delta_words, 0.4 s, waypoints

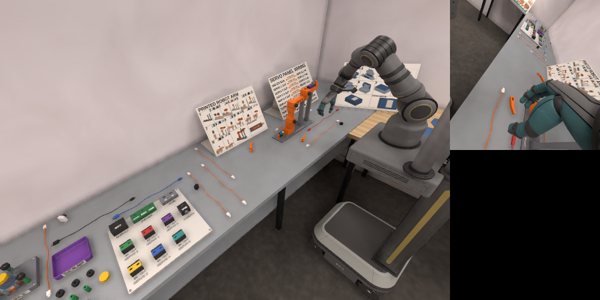R 496 616 1028, 6 100 -1, -95 5 -31, 39, tips 13 14 105, 20 65 105, 6 65 105. Base. Camera 785, -7 62 78, 99 11 0

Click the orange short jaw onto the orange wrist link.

R left 70 down 64 near 2 tipaway 1 cw 30 tipleft 4 open 1t500499500i500500500m500500500 B500500500
